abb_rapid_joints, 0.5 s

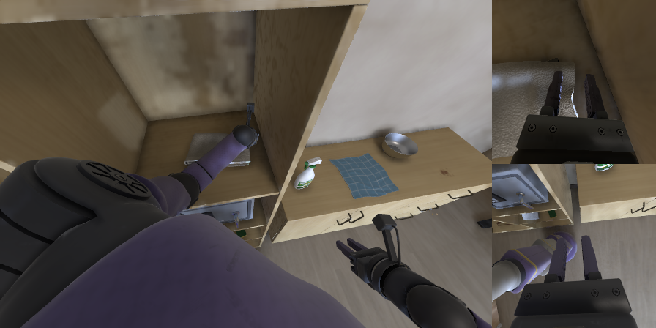R joints 49 69 -96 128 22 -34 -139, 272 -124 1300, 44 43 -79, 71 -71 0, 20. L joints 19 23 -12 79 1 -57 -150, 457 287 1281, 64 28 -72, 32 -94 -8, 29. Torso joints 835. Head 35 55. Camera 75 41 1748, 47 33 -82, 57 -82 0
T_ROB_R: MoveAbsJ [49.1,69.3,-95.9,128.4,22.1,-34.2,-138.7], vmax, fine, tool0;
T_ROB_R: g_MoveTo 19.6;
T_ROB_L: MoveAbsJ [18.9,23.2,-11.6,79.5,1.1,-56.6,-149.9], vmax, fine, tool0;
T_ROB_L: g_MoveTo 29.0;
Set_torso [835.3];
Set_head [34.9,55.0];

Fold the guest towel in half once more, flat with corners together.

T_ROB_R: MoveAbsJ [49.1,69.2,-95.9,128.3,22.1,-34.1,-138.7], vmax, fine, tool0;
T_ROB_L: MoveAbsJ [19.3,24.1,-17.2,70.0,-0.1,-43.4,-148.9], vmax, fine, tool0;
T_ROB_L: g_MoveTo 26.0;
